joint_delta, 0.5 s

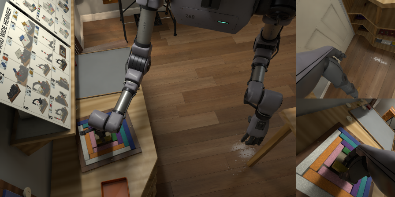R joints 16 5 66 -6 -94 138, 454 -356 846, 28 23 -93, -71 -61 -36, 21, tips 15 27 125, 22 64 126, 5 63 126, -12 41 60, -27 39 54. L joints -32 9 126 6 -80 6, 223 299 915, -38 0 -92, -92 -1 38, 96, tips 15 12 123, 26 -105 124, 5 -106 125, -16 -106 122, -40 -102 103. Torso joints 705. Base. Camera 823 38 1881, -53 -20 -82, -33 95 -3

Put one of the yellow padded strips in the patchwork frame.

R506496464495536506485t500503500i500498499m500498500r500500500l500500500 L500500500500500500500
